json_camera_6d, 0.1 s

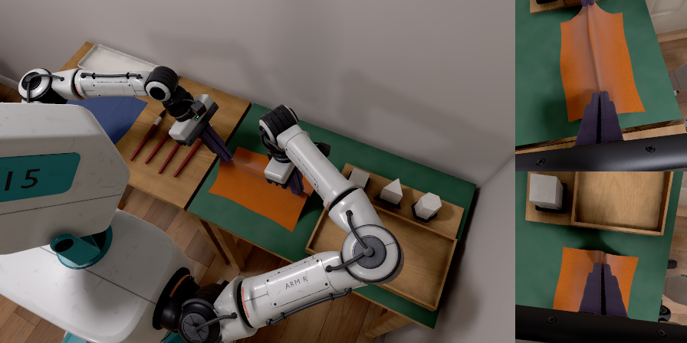R 100 43 957, 23 52 82, -49 79 -37, 2. L -83 -41 1016, 50 60 62, -49 79 -37, 2. Base. Camera 959, -8 -46 -88
{"right": {"position": [0.100, 0.043, 0.957], "rotation": [0.844, 0.316, -0.433, -0.486, 0.793, -0.369], "gripper": 0.002}, "left": {"position": [-0.083, -0.041, 1.016], "rotation": [0.712, 0.116, -0.692, -0.489, 0.790, -0.371], "gripper": 0.002}, "base": [0.000, 0.000, 0.000]}

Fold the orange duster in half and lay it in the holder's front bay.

{"right": {"position": [0.096, 0.025, 0.923], "rotation": [0.843, 0.312, -0.437, -0.485, 0.792, -0.370], "gripper": 0.004}, "left": {"position": [-0.087, -0.059, 0.982], "rotation": [0.712, 0.116, -0.692, -0.490, 0.789, -0.372], "gripper": 0.004}, "base": [0.000, 0.000, 0.000]}
